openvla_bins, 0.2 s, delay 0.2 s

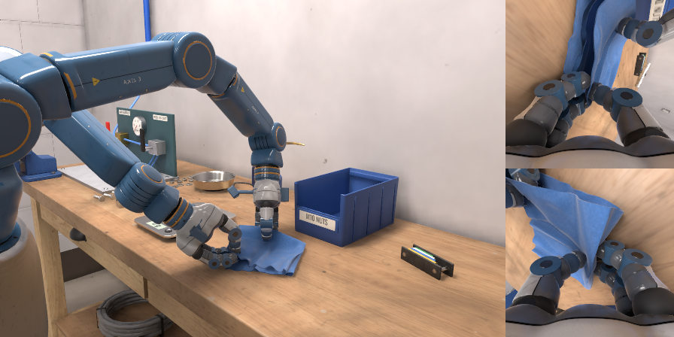R 31 143 932, -2 98 -21, 4 21 98, 7, tips 0 -15 114, 16 15 115, -16 15 115. L -45 163 834, 74 59 32, 63 -77 -6, 0, tips 0 8 113, 16 -8 115, -16 -8 114. Camera 385, 0 -97 -23

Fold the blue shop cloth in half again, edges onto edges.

128 128 128 128 128 128 57 128 128 128 128 128 128 128 128 128 128 128 128 128 128 128 0 128 128 128 128 128 128 128 128 128
